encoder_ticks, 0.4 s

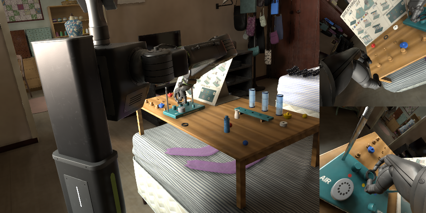R joints 94 23 -119 84 109 -27 -17, 555 -6 260, 0 0 -100, 40 92 0, 17, tips 14 19 91, 14 59 92, 5 38 53, -9 35 48, -18 35 43. L joints 106 67 -115 108 76 -44 28, 541 279 351, 0 0 -100, -94 34 0, 21, tips 14 -16 91, 14 -63 92, 5 -36 62, -8 -34 55, -18 -33 50. Torso joints 673. Base. Camera -618 -662 698, 79 53 -31, 53 -84 -10
3116,2314,700,3002,3286,1736,1850,17,14,19,91,14,59,92,5,38,53,-9,35,48,-18,35,43,3257,2810,738,3279,2912,1546,2366,21,14,-16,91,14,-63,92,5,-36,62,-8,-34,55,-18,-33,50,673,0,0,2048

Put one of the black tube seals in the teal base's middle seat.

3099,2310,698,2992,3279,1746,1846,2,14,21,89,15,53,90,5,37,53,-9,35,48,-18,35,43,3257,2810,738,3279,2912,1546,2366,21,13,-16,91,13,-63,92,5,-36,62,-8,-34,55,-18,-33,49,673,0,0,2048
